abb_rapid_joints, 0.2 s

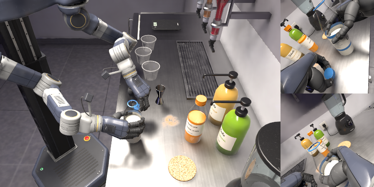R joints -66 43 73 84 29 -67 3, 535 138 111, -8 94 -34, 100 8 0, 44, tips 17 17 124, 21 75 125, 4 78 125, -13 82 121, -28 82 109. L joints 69 50 -87 118 29 -81 41, 459 220 52, 1 0 -100, -100 -2 -1, 27, tips 15 -25 124, 24 -67 126, 6 -67 125, -10 -41 57, -22 -41 52. Torso joints 630. Camera 962 -244 749, -54 51 -67, 69 72 0
T_ROB_R: MoveAbsJ [-65.7,42.9,72.8,84.0,28.5,-66.9,2.6], vmax, fine, tool0;
T_ROB_R: g_MoveTo 44.3;
T_ROB_R: Set_thumb [16.7,16.9,123.8];
T_ROB_R: Set_index [21.0,74.8,124.6];
T_ROB_R: Set_middle [3.8,77.7,125.3];
T_ROB_R: Set_ring [-12.7,81.9,121.3];
T_ROB_R: Set_little [-27.6,82.4,108.9];
T_ROB_L: MoveAbsJ [68.7,49.6,-86.9,118.3,29.0,-81.4,40.8], vmax, fine, tool0;
T_ROB_L: g_MoveTo 26.8;
T_ROB_L: Set_thumb [14.8,-25.3,123.9];
T_ROB_L: Set_index [24.0,-67.3,125.6];
T_ROB_L: Set_middle [6.5,-66.8,125.2];
T_ROB_L: Set_ring [-9.7,-41.1,56.8];
T_ROB_L: Set_little [-21.9,-41.0,51.8];
Set_torso [630.1];

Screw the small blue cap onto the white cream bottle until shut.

T_ROB_R: MoveAbsJ [-65.6,43.0,72.8,84.0,28.4,-67.1,2.8], vmax, fine, tool0;
T_ROB_R: g_MoveTo 29.4;
T_ROB_R: Set_thumb [15.7,47.9,115.8];
T_ROB_R: Set_index [20.1,58.7,121.6];
T_ROB_R: Set_middle [4.0,67.1,122.9];
T_ROB_R: Set_ring [-11.8,76.7,121.4];
T_ROB_R: Set_little [-25.6,79.5,108.9];
T_ROB_L: MoveAbsJ [60.8,55.1,-76.8,121.6,32.9,-91.5,49.5], vmax, fine, tool0;
T_ROB_L: g_MoveTo 12.1;
T_ROB_L: Set_thumb [18.2,-55.9,112.4];
T_ROB_L: Set_index [21.5,-49.1,120.0];
T_ROB_L: Set_middle [5.8,-51.2,119.1];
T_ROB_L: Set_ring [-9.8,-42.0,55.9];
T_ROB_L: Set_little [-21.7,-41.5,51.2];
